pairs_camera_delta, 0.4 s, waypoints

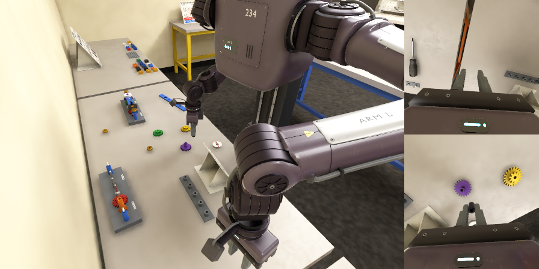R -40 -13 1048, 0 80 60, 7 -60 80, 15. L 78 255 474, -1 80 60, -60 -48 63, 28. Base. Camera 699, 0 -80 -60

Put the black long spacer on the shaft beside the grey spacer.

R: position x=-125 y=+39 z=-94 rotation rx=-0.1 ry=+3.1 rz=+2.2 grip=-15 | L: position x=-1 y=+0 z=+0 rotation rx=-0.1 ry=+0.0 rz=-0.1 | base forward=+0 left=+0 turn_left=+0.0
